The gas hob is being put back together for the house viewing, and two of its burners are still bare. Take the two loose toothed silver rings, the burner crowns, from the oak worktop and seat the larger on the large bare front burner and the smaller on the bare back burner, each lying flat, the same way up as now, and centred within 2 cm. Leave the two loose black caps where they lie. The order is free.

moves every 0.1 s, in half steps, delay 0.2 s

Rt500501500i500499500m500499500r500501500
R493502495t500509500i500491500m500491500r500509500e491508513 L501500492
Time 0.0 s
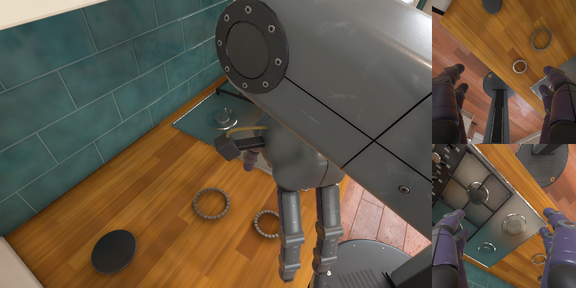C544 R580585407500600500517500402151t522413676i522587676m478587676r478413676e682500429 L522580299500600500483500598151t522588676i522412676m478412676r478588676e588542221

R480506484500500502500t500512500i500488500m500488500r500512500e477522532 L504500481
R465508471499500506500t500511500i500489500m500489500r500511500e463536548 L508500465e519484466
R452510459499500510500t500508499i500490499m500490499r500510499e450548557 L515502450e525480453
R442512448497502514500t500505500i500489500m500489500r500511500e437542551 L520500436
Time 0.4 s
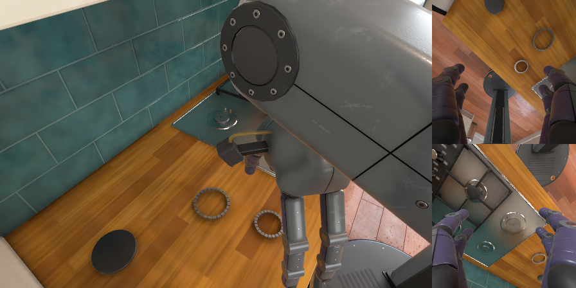C544 R577586405499600500517500402135t522423676i522577676m478577676r478423676e679502432 L523580297500600500483500598151t522588676i522412676m478412676r478588676e589542219

R434514440498502516500t500505500i500490500m500490500r500510500e429522533 L523500425
R427516437498502518500t500506500i500495500m500495500r500505500 L522500423
R427518435496500521500t500508500i500497500m500497500r500503500 L521502430
R427518435496500522500t500500501i500494500m500494500r500506500 L517502446
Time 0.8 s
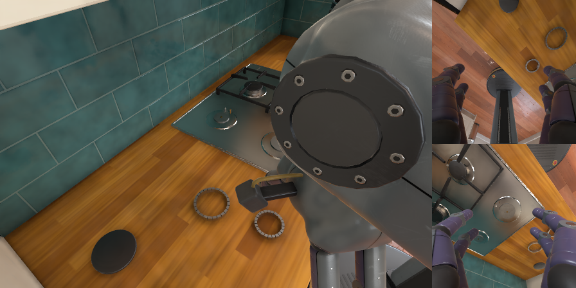C544 R564589395490599498516500401117t522429676i522566676m478566676r478434676e665510443 L527580284500600500483500598151t522588676i522412676m478412676r478588676e596540207

R427520437496502522500t500507501i500481500m500481500r500519500 L512500465
R427520439496502522500t500501500i500499500m500499500r500501500 L506498481
R430522441496500521500t500510499i500492500m500492500r500508500e423526510
R436518444496500519500t500499499i500510500m500510500r500490500e421548516 L500500498
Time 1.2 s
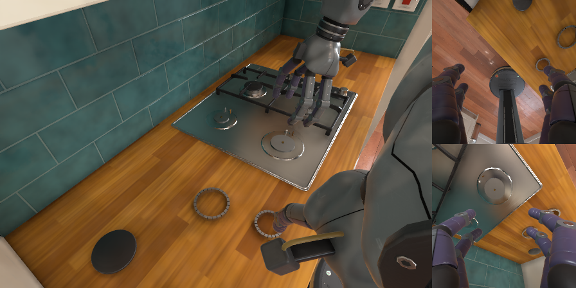C544 R548593381476597497515500401104t522434677i522558676m478558676r478442676e648511445 L531580272500600500483500598151t522588676i522412676m478412676r478588676e602542198

R443512454496502517500e436528503
R448508459497502514500
R450510459499500510500
R447514455499498506500
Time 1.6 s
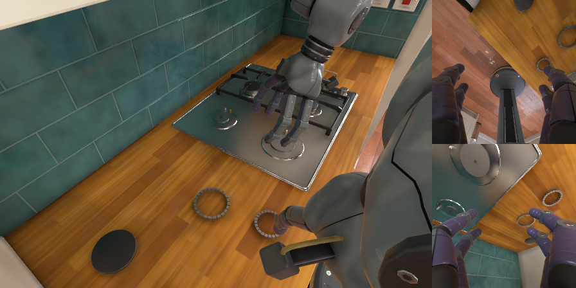C544 R531597368463593495514500401104t522438676i522561676m478561676r478439676e630517446 L531580271500600500483500598151t522588676i522412676m478412676r478588676e603542198

R445518455499498506500
R439524450
R432528443
R429532439
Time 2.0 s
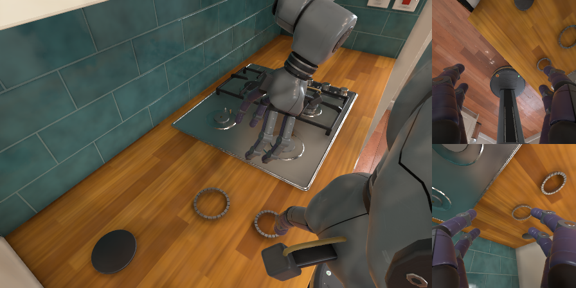C544 R519600358459591495513500401106t522437676i522562676m478562676r478438676e617509437 L531580271500600500483500598151t522588676i522412676m478412676r478588676e603542198

R429536439
R434544440e422520444
R440550444e424550464
R450550459e439550472
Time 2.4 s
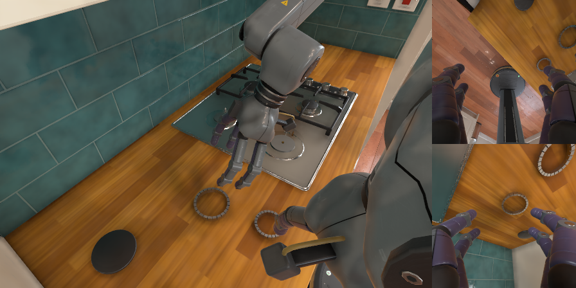C544 R503608345459591495513500401106t522437676i522562676m478562676r478438676e599504421 L531580271500600500483500598151t522588676i522412676m478412676r478588676e603542198

R463548474e457530472
R480538482
R493524489
R498512496
